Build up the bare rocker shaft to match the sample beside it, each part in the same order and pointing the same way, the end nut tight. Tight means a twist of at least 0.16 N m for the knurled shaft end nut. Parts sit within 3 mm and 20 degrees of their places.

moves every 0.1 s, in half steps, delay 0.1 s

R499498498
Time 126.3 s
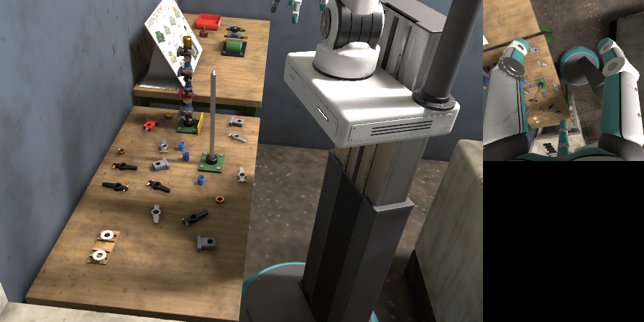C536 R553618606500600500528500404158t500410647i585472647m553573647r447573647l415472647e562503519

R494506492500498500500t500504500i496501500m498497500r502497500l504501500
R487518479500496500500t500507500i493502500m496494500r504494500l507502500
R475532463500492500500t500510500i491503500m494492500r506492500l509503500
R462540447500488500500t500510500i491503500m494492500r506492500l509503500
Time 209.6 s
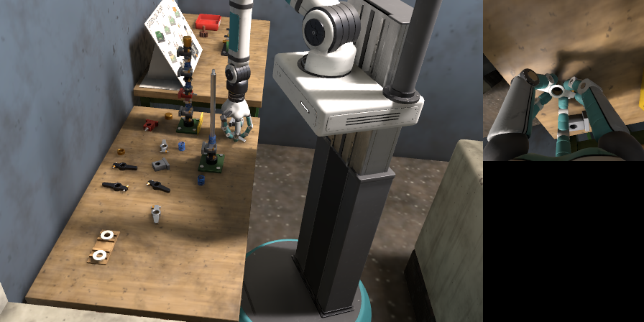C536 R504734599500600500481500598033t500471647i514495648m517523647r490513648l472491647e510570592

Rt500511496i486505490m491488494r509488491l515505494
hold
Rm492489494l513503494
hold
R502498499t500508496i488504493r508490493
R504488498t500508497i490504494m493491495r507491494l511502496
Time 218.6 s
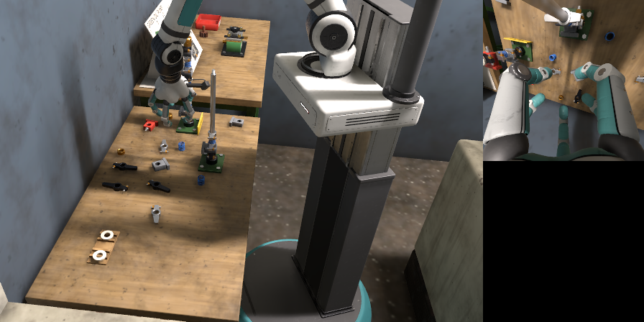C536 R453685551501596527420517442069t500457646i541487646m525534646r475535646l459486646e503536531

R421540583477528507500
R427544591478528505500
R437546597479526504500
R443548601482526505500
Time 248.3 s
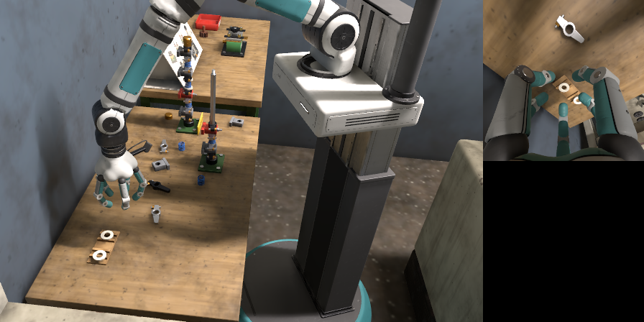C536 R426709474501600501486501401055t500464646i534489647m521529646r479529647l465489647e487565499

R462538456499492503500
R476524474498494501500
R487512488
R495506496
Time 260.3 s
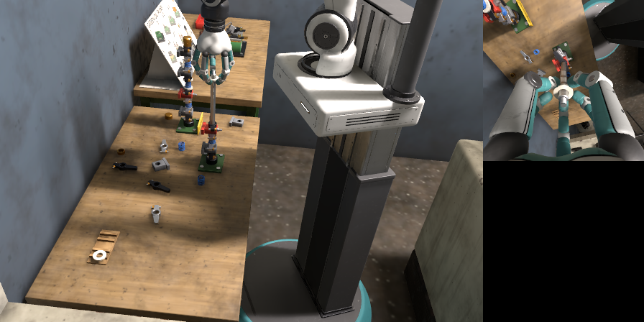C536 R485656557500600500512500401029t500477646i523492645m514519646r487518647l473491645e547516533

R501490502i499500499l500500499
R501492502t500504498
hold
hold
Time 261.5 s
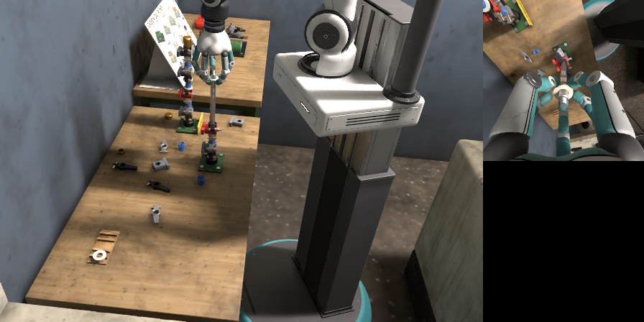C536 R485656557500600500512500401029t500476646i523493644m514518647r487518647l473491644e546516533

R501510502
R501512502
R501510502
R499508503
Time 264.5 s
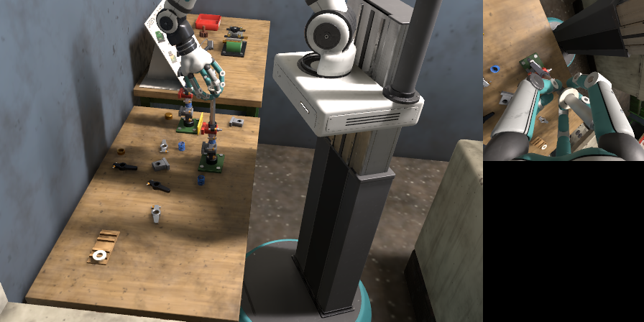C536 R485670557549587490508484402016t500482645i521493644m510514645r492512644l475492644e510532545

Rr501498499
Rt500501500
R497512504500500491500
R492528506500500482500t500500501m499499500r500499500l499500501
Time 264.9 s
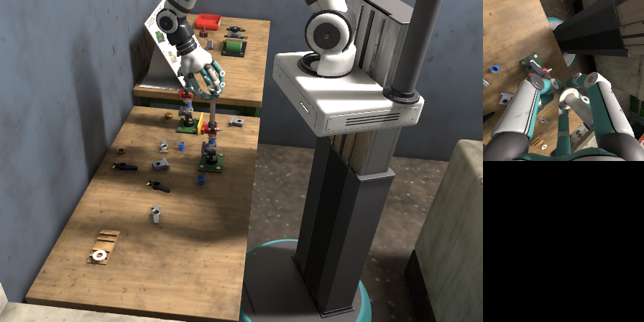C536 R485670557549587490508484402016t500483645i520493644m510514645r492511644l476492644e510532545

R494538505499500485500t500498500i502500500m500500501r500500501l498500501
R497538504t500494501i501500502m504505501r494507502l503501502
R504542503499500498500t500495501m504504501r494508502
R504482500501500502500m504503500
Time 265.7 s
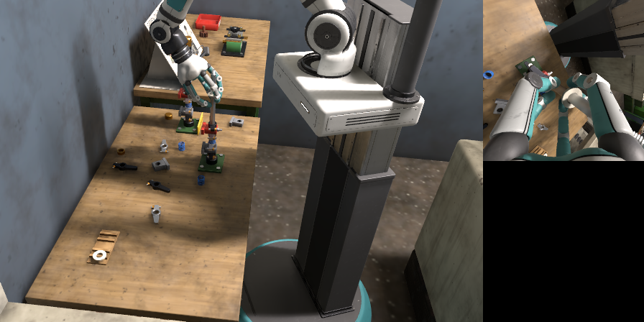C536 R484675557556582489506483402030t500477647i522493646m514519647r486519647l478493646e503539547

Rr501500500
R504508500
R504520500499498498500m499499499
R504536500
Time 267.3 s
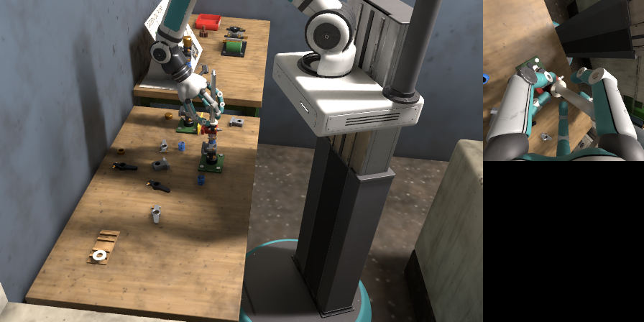C536 R484690557557581489507482402048t500467647i531490646m519526646r481526647l469490646e494549549

R503498501
hold
hold
hold
R504498498
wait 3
R496490502
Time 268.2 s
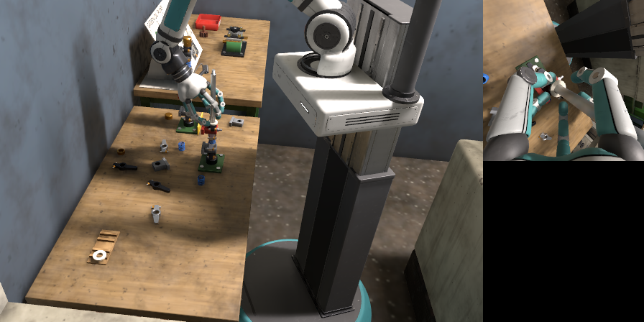C536 R484690557557581489507482402050t500467647i532490646m520527646r480527647l468490646e494549549

R490482503
R482470505
R471462504
R449460501503504505500
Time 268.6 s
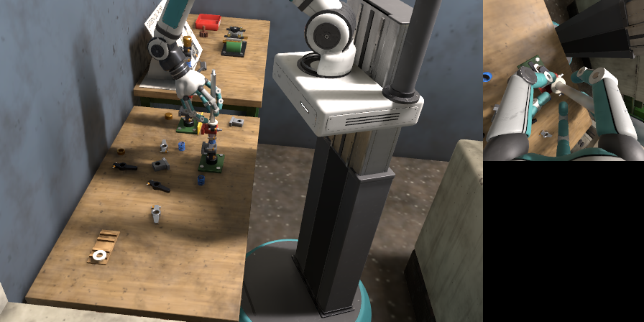C536 R482686558557581489507482402050t500467647i532490646m520527646r480527647l468490646e495547549

R430466495505508511500t500502500i499501500m499499500r502498500l501500500
R412482486512514519500t500505500i496502500m497497500r503496500l504501500
R402502476516520528500
R406524465516524532500i496501500m498497500l504501500
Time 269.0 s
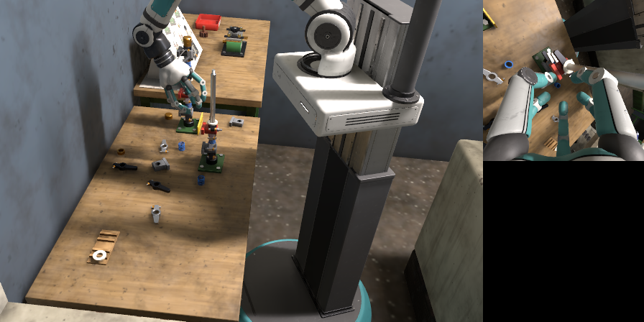C536 R467680557550586490502488401046t500469647i531490646m519526646r482525647l469490646e496546546

R417542455517526534500t500506498i493502498m496494498r505493497l507502498
R447564444515526535500t500501500i499500500m499499500r501500500l501501500
R484578437514526536500t500499500
R526580435512528537500
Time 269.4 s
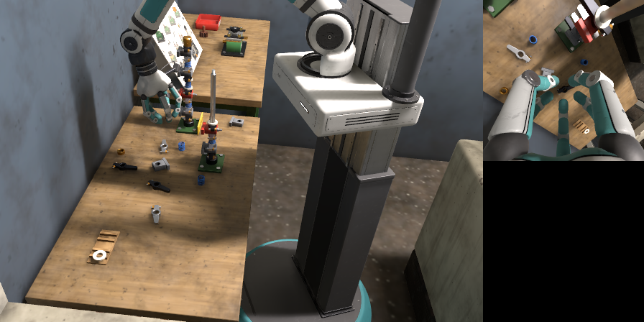C536 R448689547527596495486499401035t500475646i525492646m515521646r485520646l475492645e493548540

R560574441509528536500r499501500
R585564450506528526500
R595556461503528514500
R593548471501524506500
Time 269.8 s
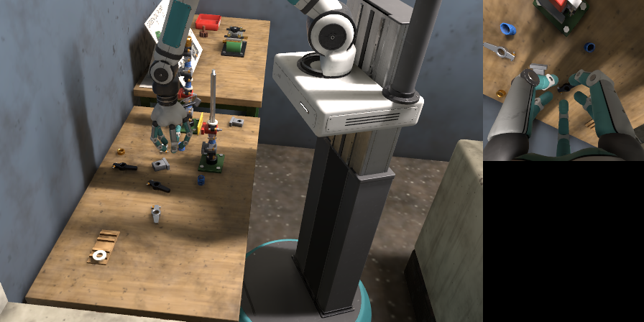C536 R455704536505600499468501405039t500472646i527491646m516523646r484523647l473492646e492548532

R584540480499522503500
R567530486500518500500
R548520493500512500500
R526510498
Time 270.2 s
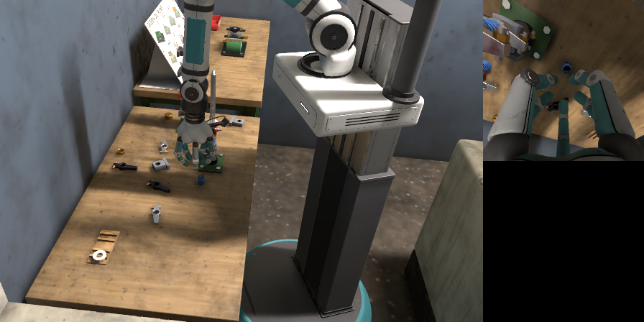C536 R475715529500600500450500413039t500472646i527491646m516523646r484523646l473492646e489551529

R512504501500502500500
R505500502
hold
hold
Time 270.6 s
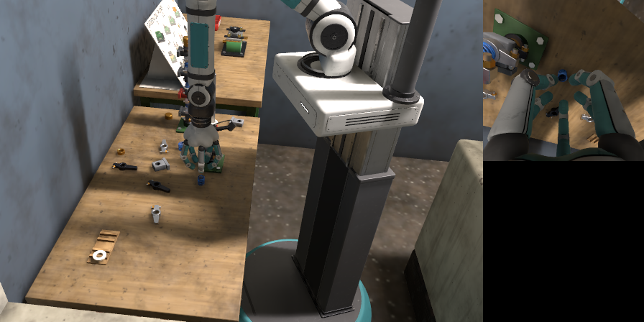C536 R478717529500600500448500415039t500472646i527491646m516523646r484523646l473492646e488553529

hold
R501518502
R501540502
R502550504
R504548503
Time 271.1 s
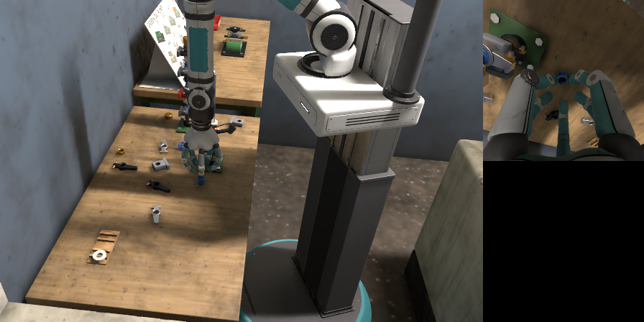C536 R478721529500600500448501415039t500472646i527491646m516523646r484523646l473492646e485557529

R504542503
R503536501
R502524499
R500514500
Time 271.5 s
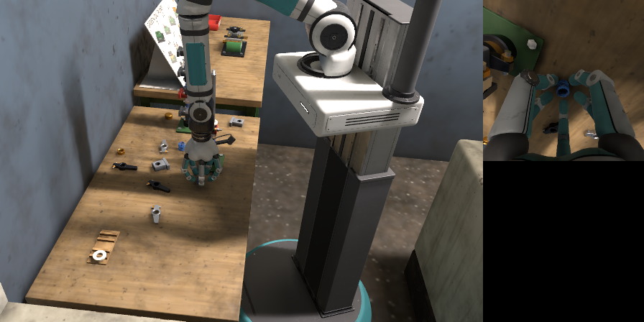C536 R479731529500600500448500415039t500472646i527491646m516523646r484523646l473492646e480566529

R500506500
hold
hold
Rt500501500i499500500m500499500r500499500l500500501
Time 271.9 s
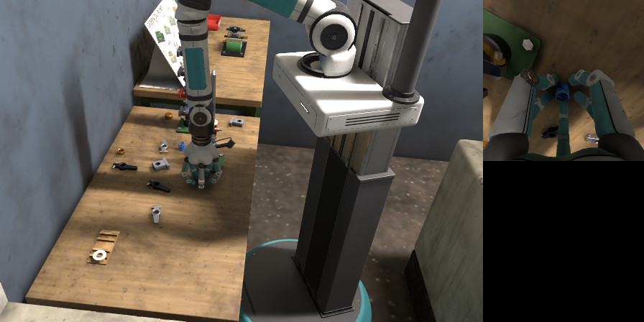C536 R478733529500600500448500415039t500472646i527491646m516523646r484523646l473492646e479568529

Rt500504500i496501500m498496500r502496500l504501500
Rt500504500
Rt500505500i496502500m498496500r503496500l505501500
Rt500505500i496502500m497496500r503496500l504501500
Rt500505500i496501500r503496500l504501500
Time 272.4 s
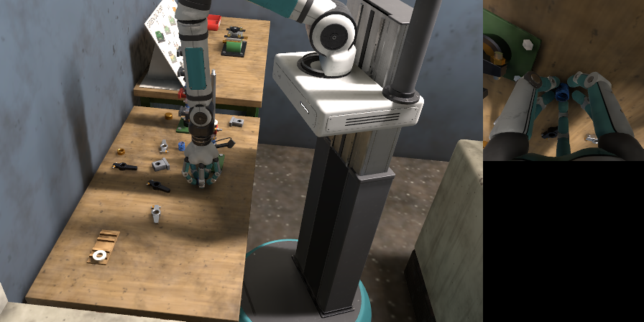C536 R478733529500600500448500415030t500477646i523493647m514519646r486518647l477493647e479568529

Rt500505500i495501500m497496500r503496500l505502500
Rt500505500i495501500m497496500r503496500l505501500
Rt500505500i495502500m497496500r503496500l505502500
Rt500499500i495502500m497496500r500500499l501500500
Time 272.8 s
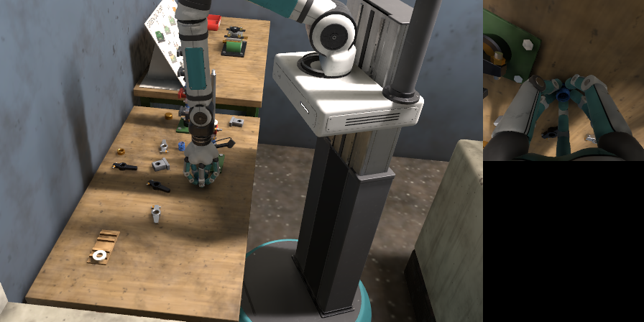C536 R478733529500600500448500415020t500482647i517494647m511515647r489515647l482494647e479568529

Rt500501499i499500499m499499499r502498499l502501499
Rt500505497i495502497m496495496r505494496l507502496
Rt500509496i492503495m494492495r507490495l511503494
Rr506491495
hold
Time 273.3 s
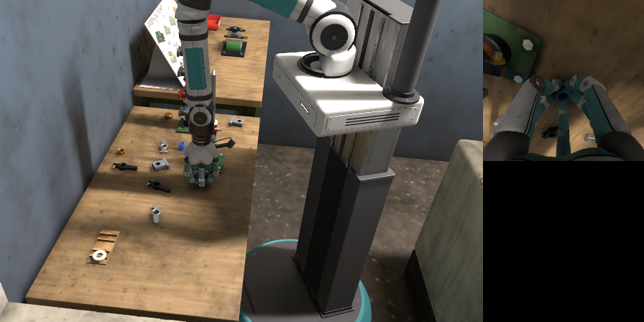C536 R478733529500600500448500415018t500483647i516495647m510514647r490514647l483495647e479568529

Ri492503496m494492495
hold
R501498502
R501488502t500507497i493502496m495493495l509502496
R501474502t500506497l508502496
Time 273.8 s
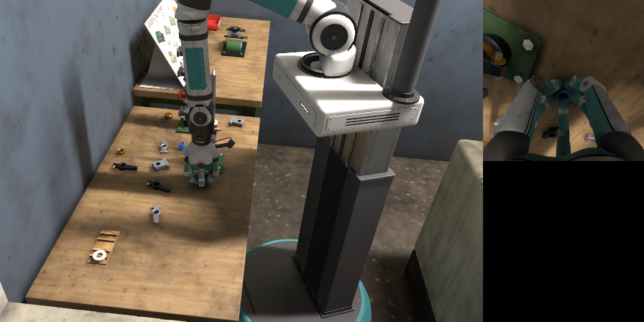C536 R478733529500600500448500415018t500483647i516495646m510514647r490514647l483495647e479568529

R500452504m495494496r505493496
R498432505i494502497
R498410505500502500500
R494394505500504500500
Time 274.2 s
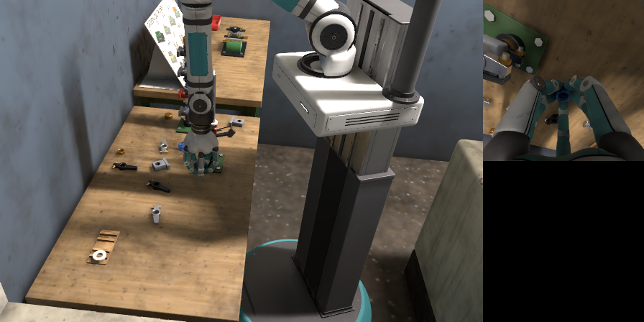C536 R478721530500600500448500415018t500483647i516495646m510514646r490514647l483494647e484559530

R489386510500504500500t500507496i492503496m495493495r506491495l510503495
R487386513499506498500t500508496m494492495
R482388518499506498500
R479388520500506500500
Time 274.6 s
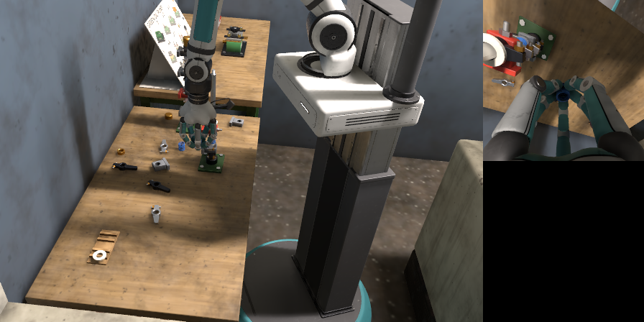C536 R475696532500600500444500417018t500483647i516495646m510514646r490514647l483495647e501538531

R477388525500504500500
R475386531500504500500
R473388536499506498500
R472390541499506498500
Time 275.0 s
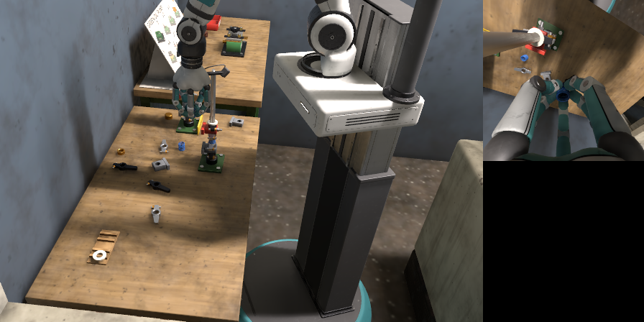C536 R470672538499600500442499419018t500483647i515495646m510514646r490514647l483495647e522524532

R478394549500506500500
R491396554500506500500
R515404560
R536418562501504497500
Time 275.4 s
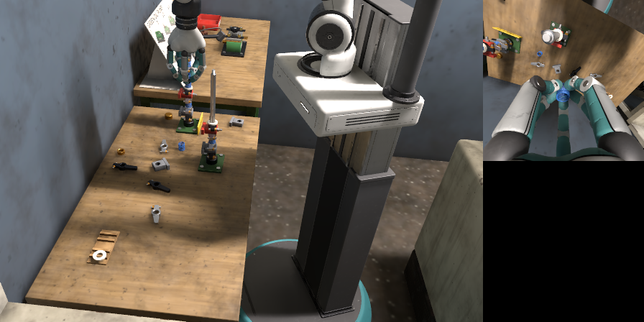C536 R467649548499600499438499422018t500483647i515495646m510514646r490514647l483495647e538518532

R561452550502506499500
R579488532502506499500
R572510513
R548516502
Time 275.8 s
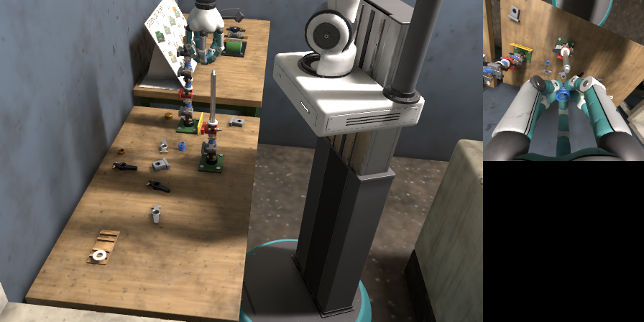C536 R481641557499600500435499424018t500483647i515495646m510514646r490514647l483495647e554515530

R526514498499502498500
R511506499
Rt500507497m494493496r506490494
hold
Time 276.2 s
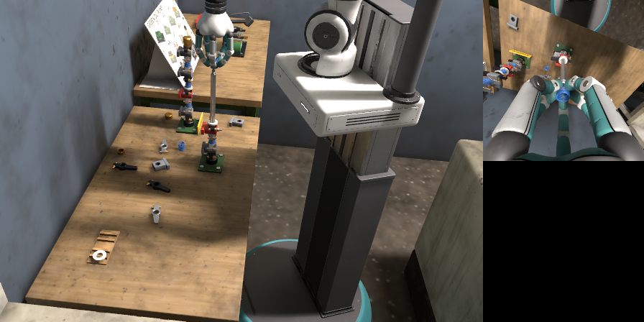C536 R486643557500600499435499424018t500483647i515495646m510514646r490514647l483495647e558515529

hold
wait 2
R498500501
hold
hold
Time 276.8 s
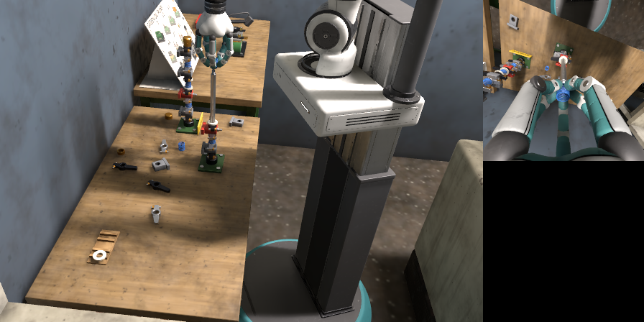C536 R486643557500600499435500424018t500483647i516495646m510514647r490514647l483494647e557515529

R501500502
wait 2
R500506500i494502497m495494496r505491495l509502496
R499512498t500506497r505492495l508502496
R499516498
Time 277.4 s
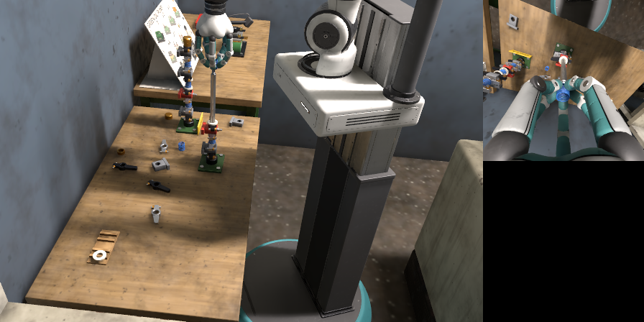C536 R486645557500600499435500424018t500483647i516495646m510514647r489514647l483494647e557515529

R500518500i495502497m495495497r505492496
R501520502m496495497
R501522502501500502500i495502498r505493496
R501538502l507502497
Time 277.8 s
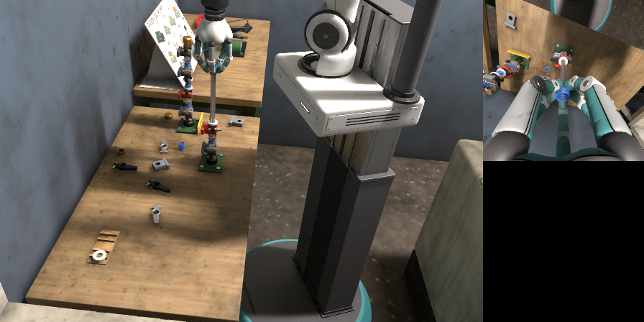C536 R485649557500600499435500424018t500483647i516495646m510514647r489514647l483494647e553515531

R501556502500500500500
R500550504490500494500
R498532505478500487500
R497524508472500485500
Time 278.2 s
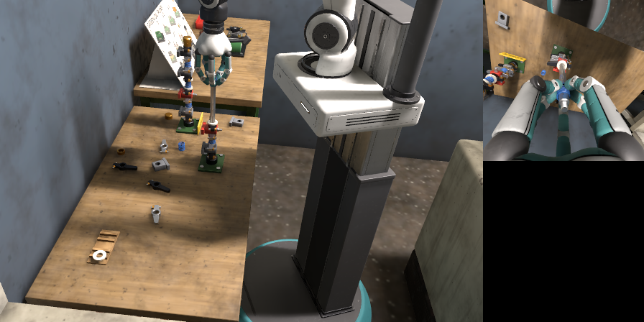C536 R485659557503600494435498424018t500483647i516495647m510514647r490514647l483494647e544517535

R497524508471500483500
R498524505471500483500
R497524504471500483500
R497524504471500483500t500505498i493502496m494494496r503492496
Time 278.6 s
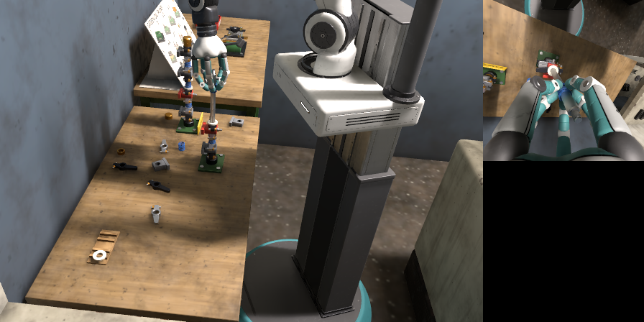C536 R485664557516595473434490426018t500484647i517494648m511515647r491515647l484495646e530522544

R497526504471500483500
R498528505471500483500i492503495l505501498
R498530505474498484500m494493495
R499540503483500488500
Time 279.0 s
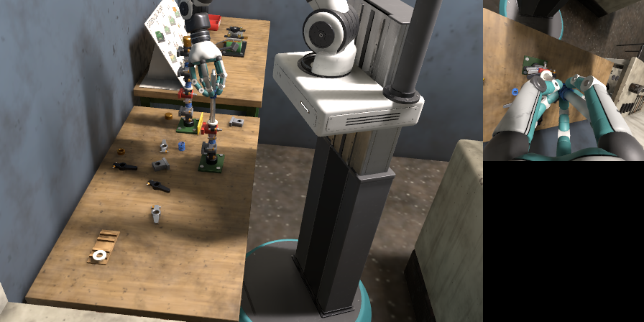C536 R485669558527585455432483428019t500484647i519494648m512516648r491514647l485495646e518531555

R500554500i490504495m494491495r501493497l504501499
R502562499
R502564499l502501500
R502552499
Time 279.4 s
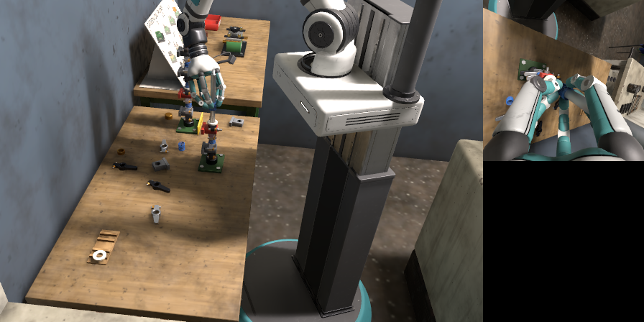C536 R485681558530582451432482429019t500483647i519494648m512517648r491514646l485495646e509540561

R502536499t500504498i492504495m495492495r501495498
R502516499t500501499i497502498m498497498r501498499l501500499
Rt500499500i501500500m501500500r500501500l500500499
R502500499l499500500
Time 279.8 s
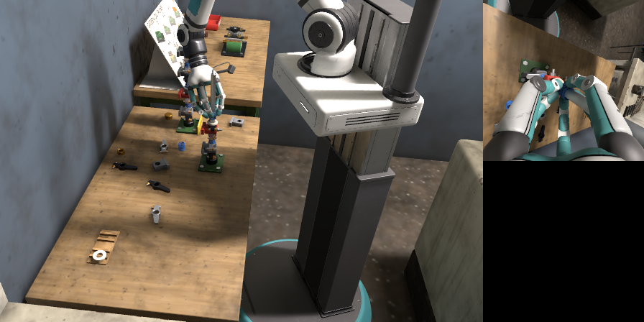C536 R484688558530582451432482429020t500483647i520493648m512517648r491514647l484495646e504546564

R504502498t500499500m500501500r499500500
R504502498t500499500i501500500m500501500r499501500l498499501
Rt500497500i502499500m501502500r498502500l497499501
Rt500494500i505498499m503504499r496505500l492497501
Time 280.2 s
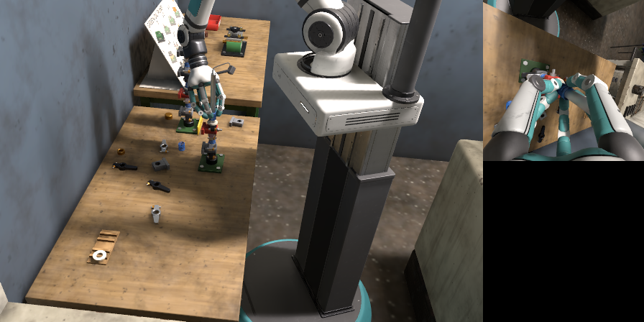C536 R485688558530582450432482429024t500481647i521493649m513519649r490516647l483494646e504546564

Rt500491500i506498499m504505499r494507500l488496501
Ri504499499m503504499l492497500
Rm501502499l497499500
Rm500500499
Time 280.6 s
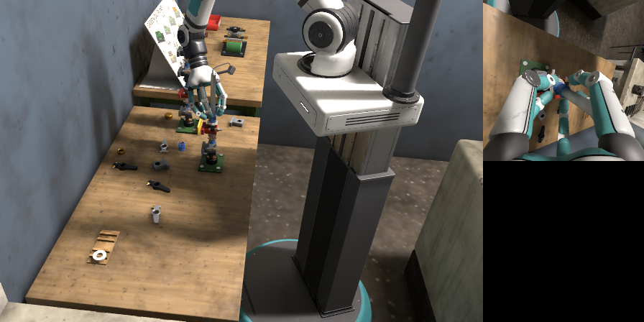C536 R485688558530581450432482429039t500472647i526491647m516523647r485522647l473491647e504546564

R504498498r499500500
hold
hold
hold
R498490505
